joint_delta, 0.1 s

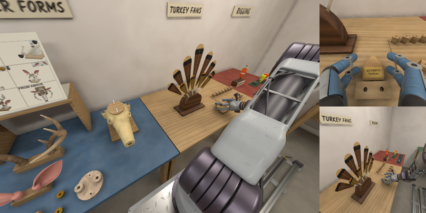R joints 80 58 90 81 59 -53, 597 -607 51, 86 -1 -51, -1 -100 0, 69, tips 18 -43 147, 18 42 147, -18 42 147, -18 -42 146. Torso joints 430. Base. Camera 276 147 590, 65 -38 -65, -51 -86 0

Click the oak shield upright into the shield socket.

R497508496505498495503t500500500i500502500m500502500r500498500 B500500500
